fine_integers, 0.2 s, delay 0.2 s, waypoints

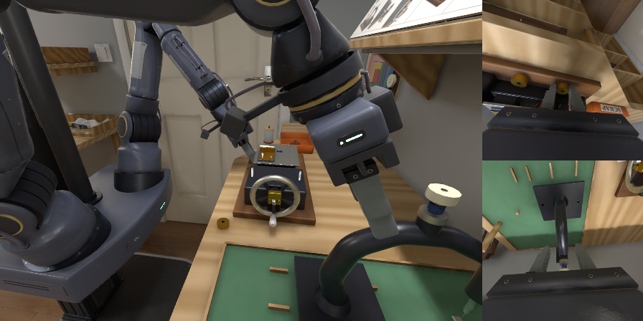R 619 -244 189, 50 0 -87, 0 100 -1, 50. L 449 185 37, 50 10 -86, -20 98 0, 25. Base. Camera 515 -451 335, -15 89 -44, 99 16 -1
61927,-24400,18888,-63,26214,-74,5005,44889,18459,3708,-2586,26008,695,2520,0,0,0

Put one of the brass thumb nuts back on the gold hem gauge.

61927,-24399,18882,-62,26214,-71,5005,44558,18396,4375,-2478,26081,727,0,-2,2,-3
